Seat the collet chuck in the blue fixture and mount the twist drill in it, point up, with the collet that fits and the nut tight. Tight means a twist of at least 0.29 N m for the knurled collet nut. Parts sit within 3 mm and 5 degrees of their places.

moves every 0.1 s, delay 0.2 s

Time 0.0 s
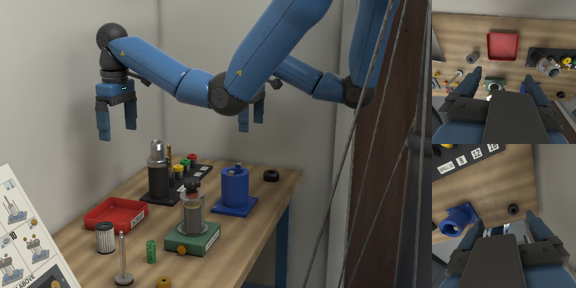C519 R526618647500600500548500588094e596584617 L439601577500600500548500588094e506568543

hold
R500497500 L500497500
R500490500e500491500 L500490500e500491500
R500483500e501482500 L500483500e500482500
R500482500e501480500 L500482500e501480500
R501488499e501486500 L501487499e501486500
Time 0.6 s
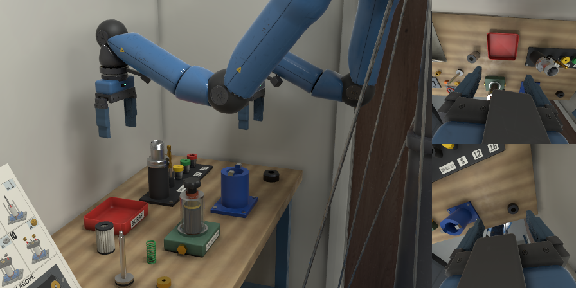C519 R526614647500600500548500588094e596580617 L439597577500600500548500588094e506564543

R501494499
L500499500
hold
hold
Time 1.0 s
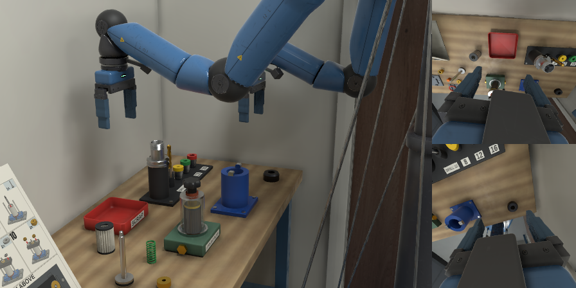C519 R526611647500600500548500588094e596577617 L439594577500600500548500588094e507560543

hold
hold
hold
R500500500 L504503507501498502468
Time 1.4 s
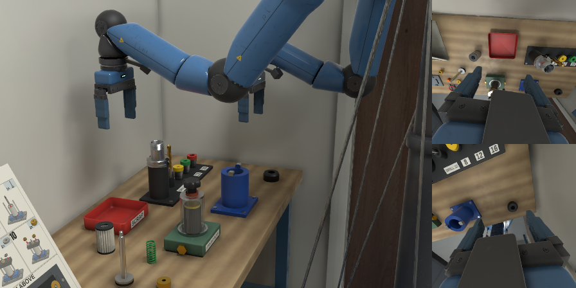C519 R526611647500600500548500588094e596577617 L439594577500600500548500588094e506560543

L507508516501495503500
L512514525502492505500
L516517532503490507500
L518519536503489508500
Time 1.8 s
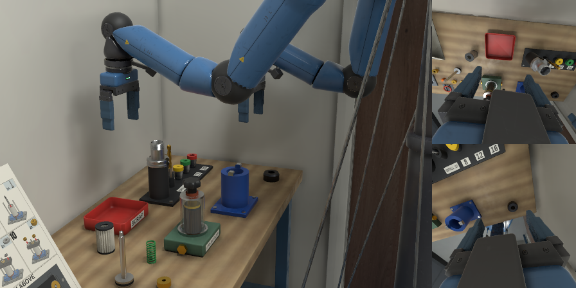C519 R526611647500600500548500588094e596577617 L442597583495600502541500591089e510562544

L519519538503488508500
L519520538503488508500
L517519536502488508500
L515517530502490507500
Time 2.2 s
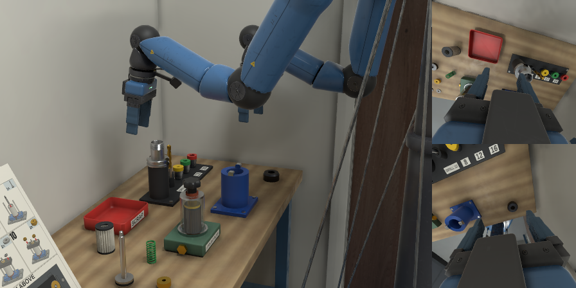C519 R526611647500600500548500588094e596577617 L450606600483598504524500597062e520566547

L512512524502492506500
L508508517501495504500
L505505510501497502500
L503503505500498501500
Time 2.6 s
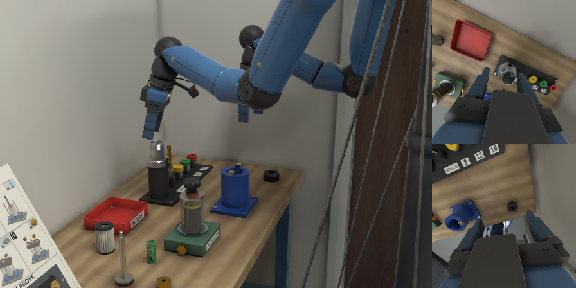C519 R526611647500600500548500588094e596577617 L456612611474596503512500599062e524566551

L502501503500499501500
L501500502
hold
hold
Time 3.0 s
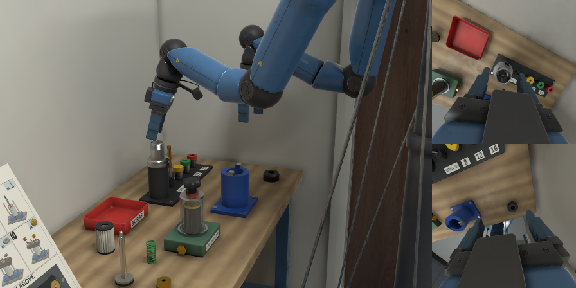C519 R526611647500600500548500588094e596577617 L457613613472596503510500600062e525566551

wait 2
L500509500
L500518501500499500500
L501524500
L501524500
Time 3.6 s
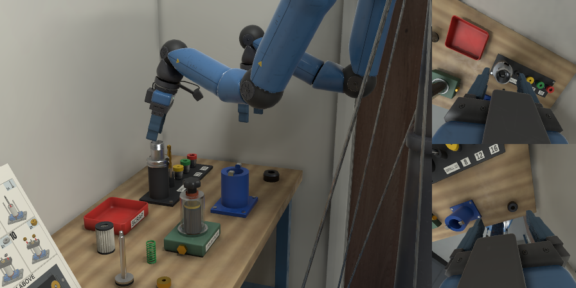C519 R526611647500600500548500588094e596577617 L457616613472596502510500600062e525566551

L500520500
L500514500
L500508500
L500504500
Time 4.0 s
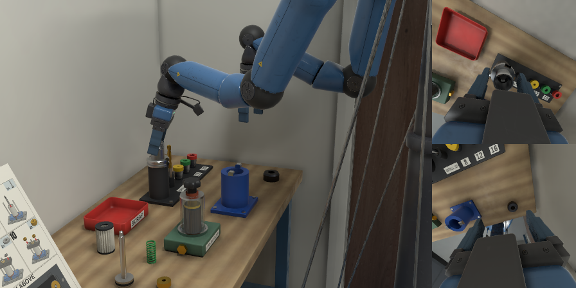C519 R526611647500600500548500588094e596577617 L457625613472596502509500600062e525566551

hold
hold
hold
hold
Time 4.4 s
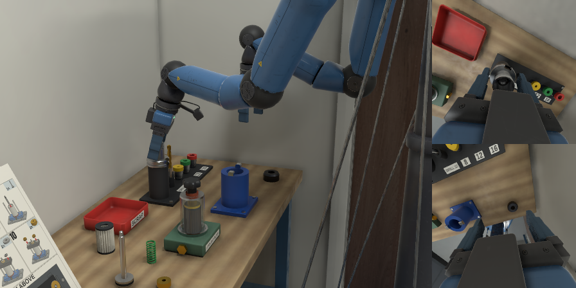C519 R526611647500600500548500588094e596577617 L457627613472596502509500600062e525566551

hold
R500500500500500500460 L501500500500500500460
R500500500500500500460 L501500500500500500460
R500499500500500500460 L500500500500500500460
R500499500500500500461
L500500500500500500460
L500500500500500500460
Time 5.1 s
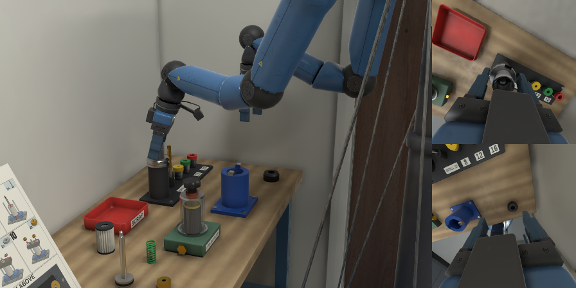C519 R526611647500600500548500588064e596577617 L457627613472596502509500600051e525566551

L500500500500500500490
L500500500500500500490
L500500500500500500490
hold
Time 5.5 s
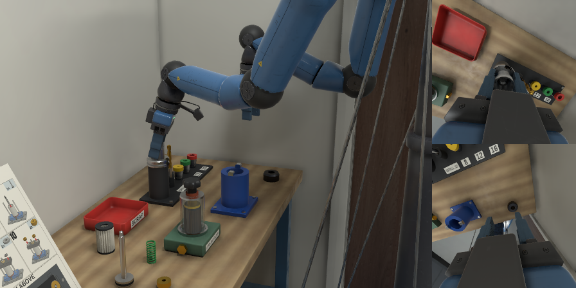C519 R526611647500600500548500588047e596577617 L457627613472596502509500600038e525566551

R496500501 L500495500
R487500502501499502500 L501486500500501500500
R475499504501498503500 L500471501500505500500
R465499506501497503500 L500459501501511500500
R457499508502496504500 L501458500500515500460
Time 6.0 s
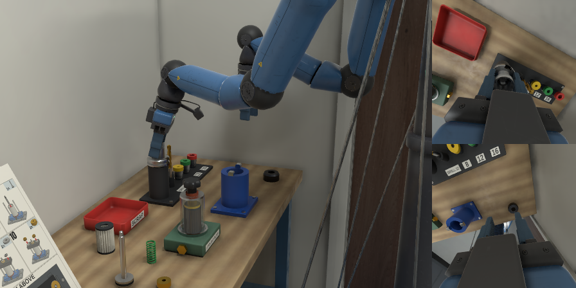C519 R522611648498600501547500588047e592576619 L457624613473596503511500599041e525567551

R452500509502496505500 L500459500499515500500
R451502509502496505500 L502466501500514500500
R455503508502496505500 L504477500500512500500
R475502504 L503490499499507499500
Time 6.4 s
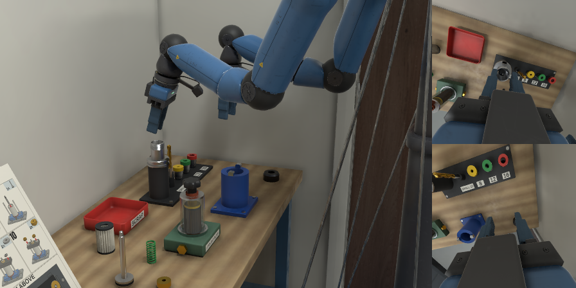C519 R502611652493600503542500591047e577572624 L457605613473596509531500595015e525567550

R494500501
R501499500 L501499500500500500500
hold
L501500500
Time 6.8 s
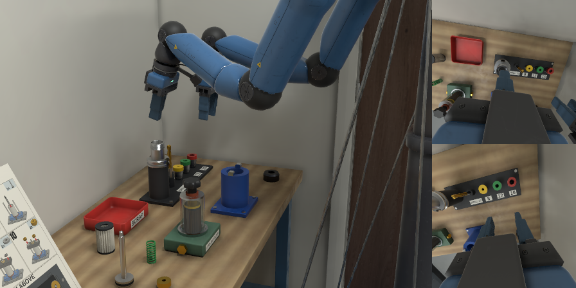C519 R493612654489599504539500592047e573571625 L458601613475596511540500592000e525567550

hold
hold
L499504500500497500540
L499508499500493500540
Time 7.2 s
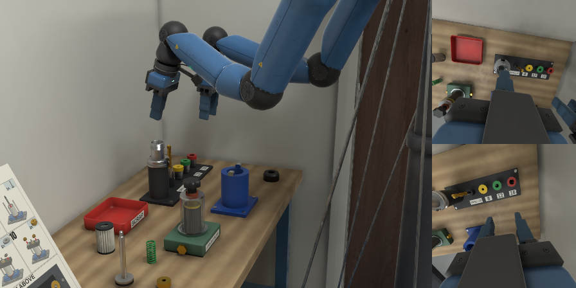C519 R493612654489599504539500592047e573571625 L458601613475596511539500592000e525567550

L499513499500489500540
L499517499500486500540
L499518500500486500540
L499516500500488500534
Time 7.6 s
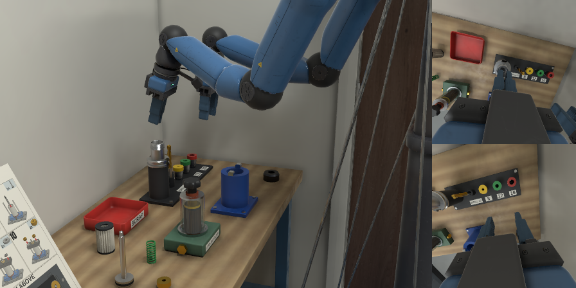C519 R493612654489599504539500592047e573571625 L457606613474596508527500596021e525567550

L498512499500491500500
L499507499500495500500
L500504500500497500500
hold
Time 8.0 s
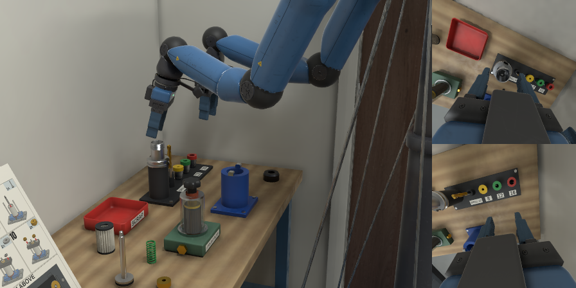C519 R493612654489599504539500592047e573571625 L457612613473596503511500599062e525566551

L500500500
hold
hold
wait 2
L501509500
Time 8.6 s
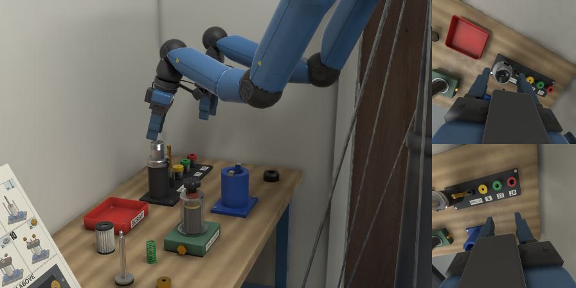C519 R493612654489599504539500592047e573571625 L457613613473596502509500600062e525566551

L501519500500501500500
L501524499
L500524499
L500519500
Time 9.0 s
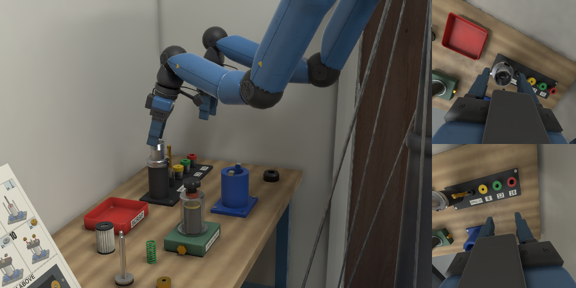C519 R493612654489599504539500592047e573571625 L457620613473596503510500599062e525566551

L500513500
L500508500
L500504500
hold
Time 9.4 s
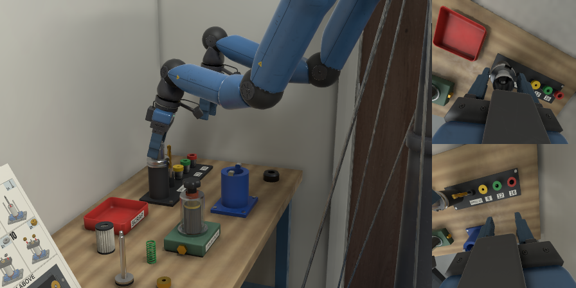C519 R493612654489599504539500592047e573571625 L457627613473596503510500599062e525566551

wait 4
L501500500500500500460
L501500500500500500460
L500500500500500501460
hold
L500500499500500500500
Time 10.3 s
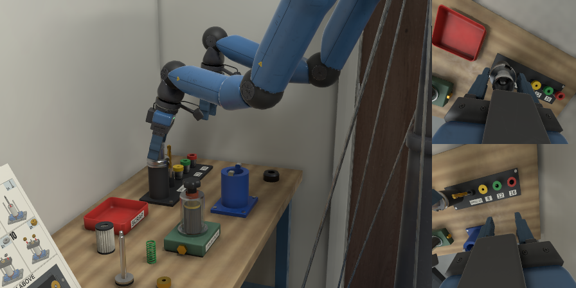C519 R493612654489599504539500592047e573571625 L457627613472596503510500599062e525566551

L500500499500500500460
L500500500500500500462
hold
R495500501500499501500 L500494500
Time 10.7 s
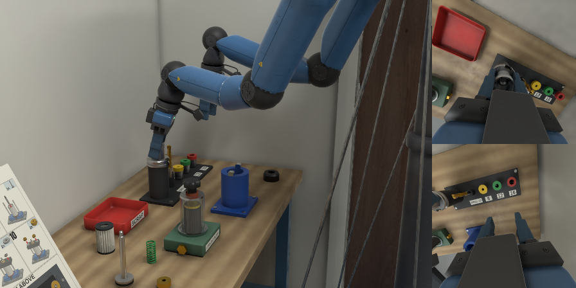C519 R493612654489599504539501592047e573571625 L457627613472596503510500599038e525567551

R485500503501498502500 L501484500500502500500
R475504504502497503500 L500469500500506500500
R468511505502496505500 L500456501500512500500
R469522505502496506500 L501449501501515500500
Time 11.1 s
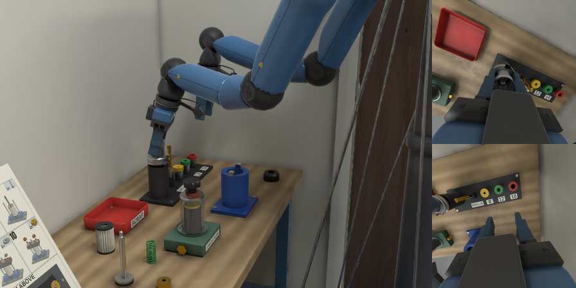C519 R487613655487599505537500593047e569569626 L457622613473596504515500599038e526567550

R476535504502497504500 L501451501501515501500
R486542502 L503461501500515501500
R494541501 L507472501500515501500
R499534500 L515479499501516501500
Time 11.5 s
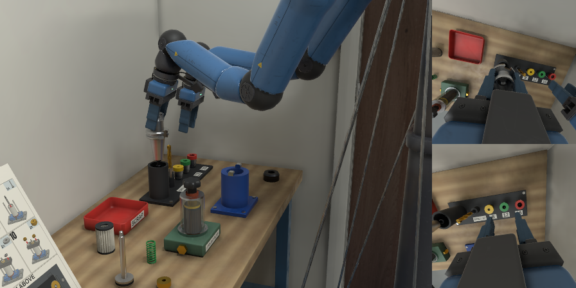C519 R476627657482598507533500595047e562565628 L457603613475596510537500593038e525567550

R500523500 L523483496500517500500
R501513500 L532486493500518500500
R502505499500499501500 L540490491500518500500
R502500499 L544493490500518500500
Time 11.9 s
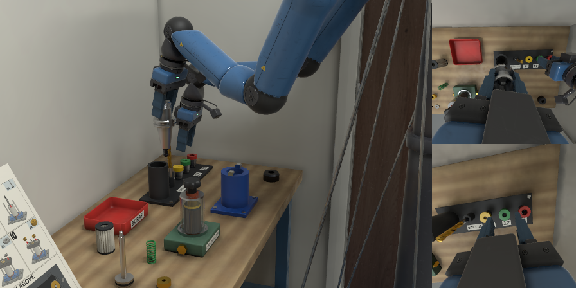C519 R475639658481598507533500595047e560564628 L467597611478596516559500581038e529570546

L543495491500518500500
L541497491500518500500
L539498491500518500500
L541499491500518500500
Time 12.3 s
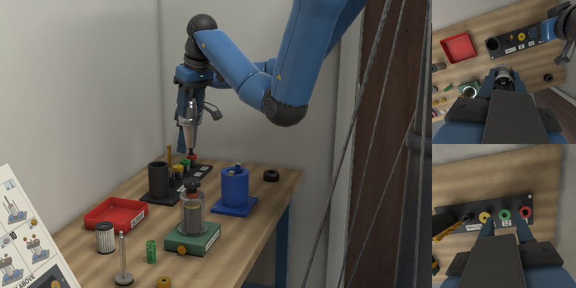C519 R475639657481598506532500595047e561564628 L485596607483596521579500561038e539574537

L544500490500518500500
L542502490500518500500
L536505492500518500500
L527508494500517500500
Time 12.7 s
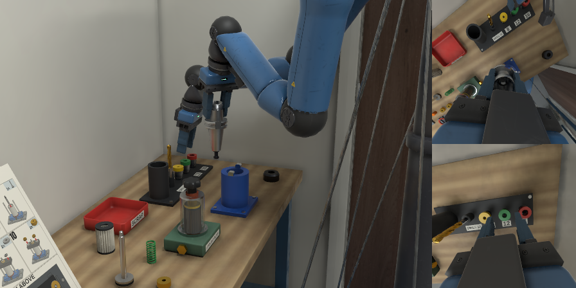C519 R475639657481598506532500595047e561564628 L503597602490596525593500537038e548577527

L518511496500516500500
L510517498500514500500
L505523499500513500500
L502528499500512500500
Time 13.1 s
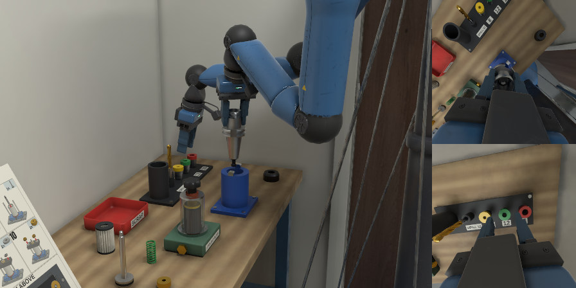C519 R475639657481598506532500595047e561564628 L512604600496596527599501513038e552577521

L501531499500512500500
L502527499500511500500
L501518499500507500500
L500509499500504500500
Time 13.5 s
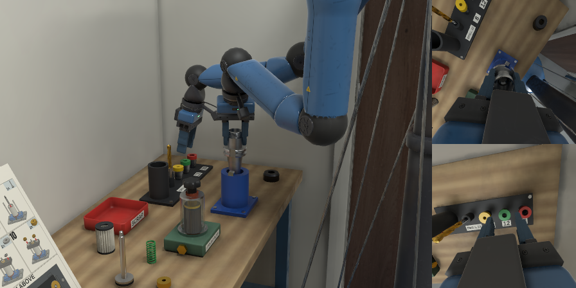C519 R475639657481598506532500595047e561564628 L512618600501596528600500495038e554577518

L500503499500503500500
L501500500
L501498500
hold
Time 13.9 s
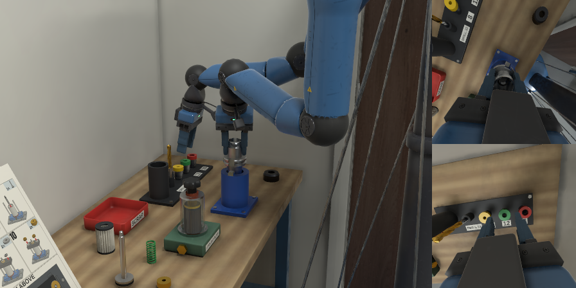C519 R475639657481598506532500595047e561564628 L512622600503596528600500490038e554577518

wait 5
R501499500
hold
R501499499
R501499499
hold
L501497499
L501499499
L501501498500499500500
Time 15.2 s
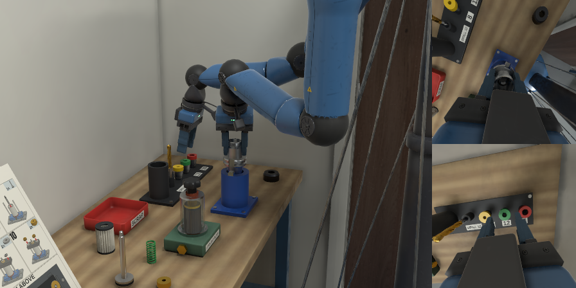C519 R475639657481598506532500595047e561564628 L512622600503596528600500490038e554577518

L501502498
L500502499
L500502499
L501502499
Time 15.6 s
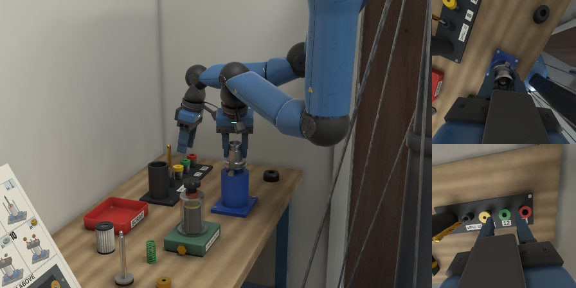C519 R475639657481598506532500595047e561564628 L512624600502596528600500491038e554577517

L501502499
L501501499
L501501499
L501501499
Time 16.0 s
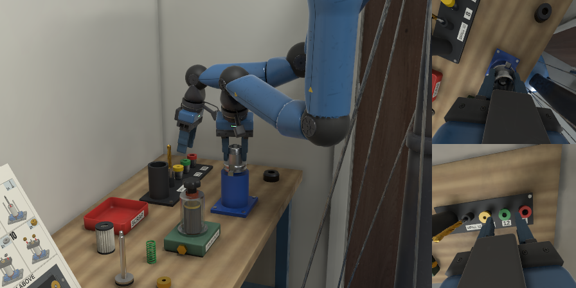C519 R475639657481598506532500595047e561564628 L512626600502596528600500491038e555577517

L501500500
hold
hold
R501507500 L501500500500500500516
R501515500
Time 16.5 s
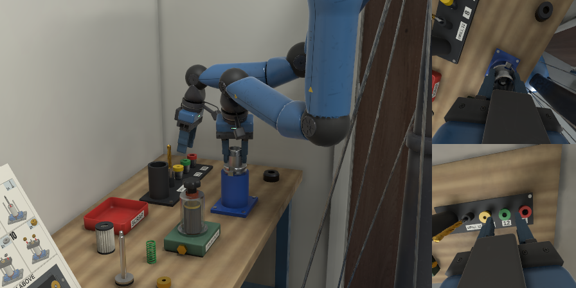C519 R475639657481598506532500595047e561564628 L512627600502596528600500491038e554577517

R501519500500501501500
R500518500
R500514500 L500500499
R500509500 L500498499
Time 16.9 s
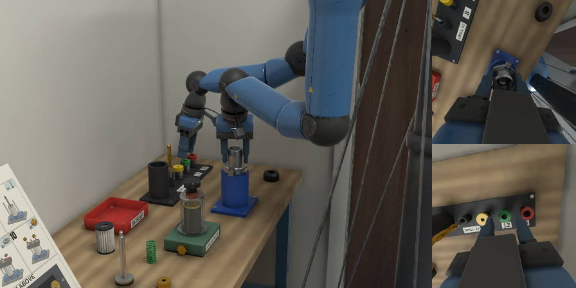C519 R476645657480598507533500595047e559563629 L513627600502596528600500491054e554577517

R500506500 L500491499
R500503500 L500482499500499500500
R500501500 L499473499500498500500
L497468499500498500500
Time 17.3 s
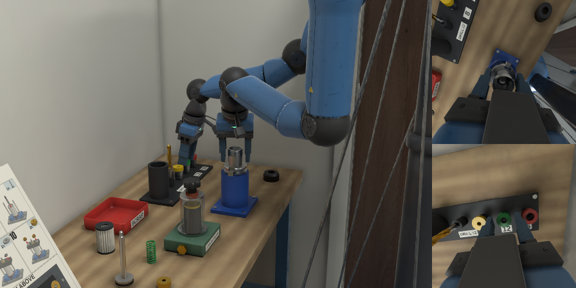C519 R475649657480598507533500595047e557562629 L512625600502596528600500491054e554577517

L490473496500495500500
L481482492501491500500
L469488486501488500500
L458491481501486501500
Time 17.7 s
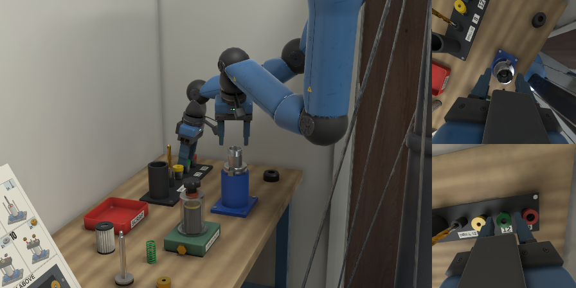C519 R475650657480598507533500595047e557562629 L509613599500596528600500498054e553577519

L453494479502484501500
L452496478502483501500
L452496478501483501500
L452496478501483501500
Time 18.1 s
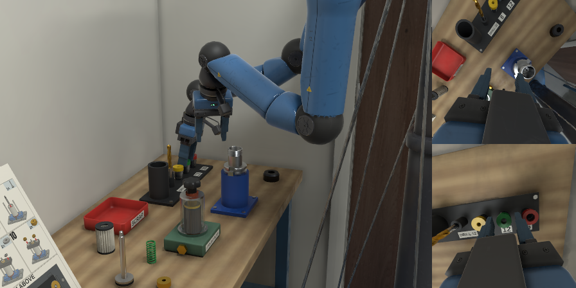C519 R475650657480598507533500595047e557562629 L491609590493595530598500520054e550577521

L451496478502483501500
L452497478502483502500
L456497479501484501500
L461497481501486501500
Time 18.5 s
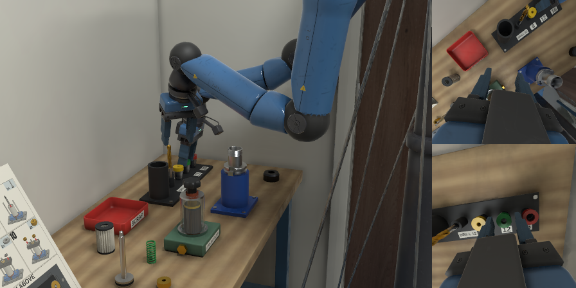C519 R475650657480598507533500595047e557562629 L469607581485594530590500544054e543576525

L471497486501489501500
L482498492500493501500
L492499496500497501500
hold
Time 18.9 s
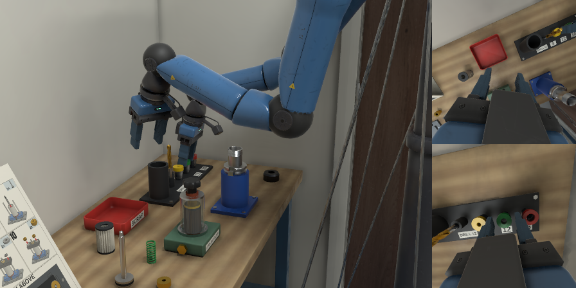C519 R475650657480598507533500595047e557562629 L454606574479593528580500561054e536575526

hold
hold
R500500500500500500460
R500500500500500500460
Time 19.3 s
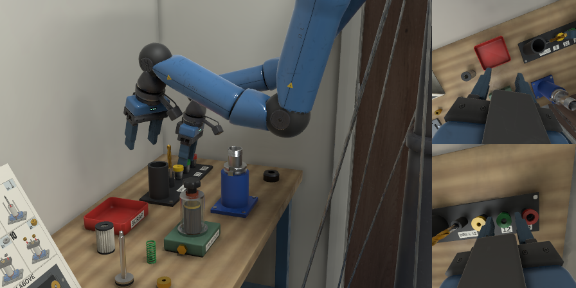C519 R475650657480598507533500595047e557562629 L453606573478593528579500562054e536575526

R500500500500500500460
hold
R500499500500500500466
hold
R500498500
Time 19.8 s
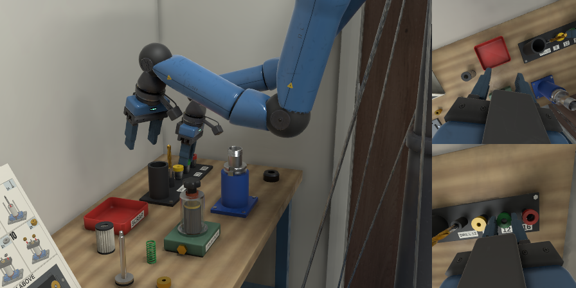C519 R475650657480598507533500595032e557562630 L453606574478593528579500562054e536575526

R500489500
R501477499
R501464499500498500500
R500454499500496500500
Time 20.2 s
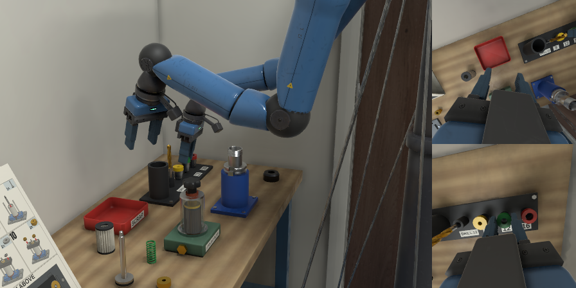C519 R475645657480598507533500595032e560564629 L453606574478593528579500562054e536575526

R500448500500495500500
R501446498500495499500
R506449491500494499500
R511454482500493500500
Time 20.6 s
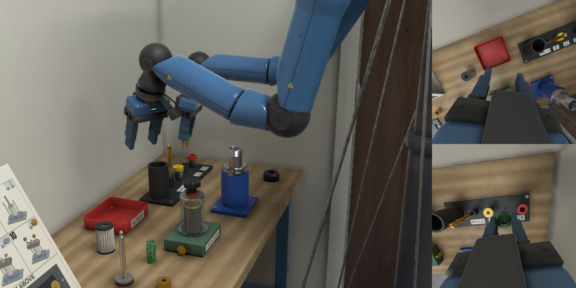C519 R476623657480598505526500597032e563566628 L453606574478593528579500562054e536575526

R518464471500491500500
R524475461500490500500
R528486456500491500500
R529493454500492499500
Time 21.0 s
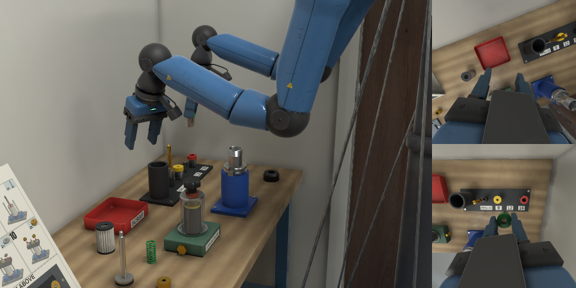C519 R483607645479598503514500599032e570570623 L453606574478593528579500562054e536575526

R530498454500492499500
R530500454500492500500
R529501454499492500500
R529501454499492499500
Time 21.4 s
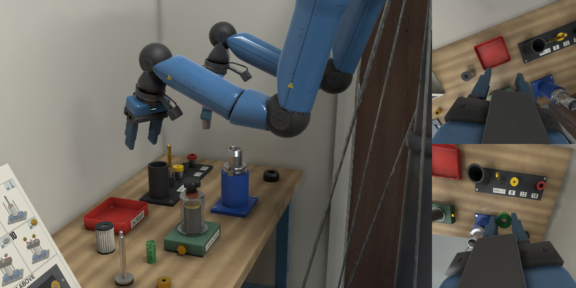C519 R496605625479598501502499600032e583574616 L453606573478593528579500562054e536575526

R530501454500492499500
R529502456500492500500
R523507465499493500500
R515513475499495500500
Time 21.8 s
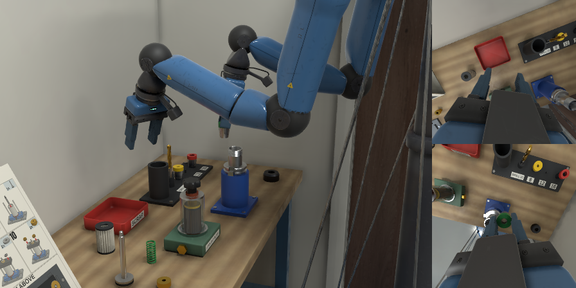C519 R508606605479598499490499599032e595577612 L453606573478593528579500562054e536575526

R508515487499497500500
R503513496500498500500
R500509499
R500505500
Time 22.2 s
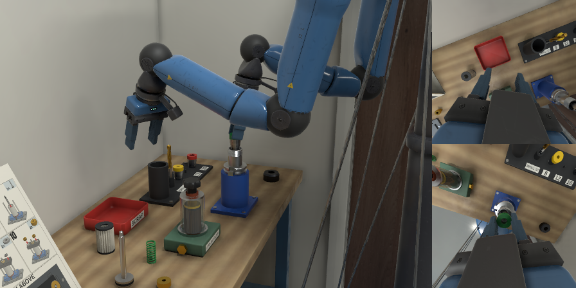C519 R512611598479598497484500599032e600577612 L453606574478593528579500562054e536575526

R500502500
hold
hold
hold
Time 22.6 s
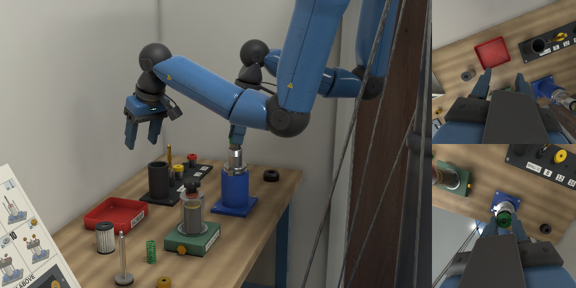C519 R512613598479598497484500599032e600577612 L453606573478593528579500562054e536575526

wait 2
R500500500
R501502500
R501504500
R501504500
R500504500
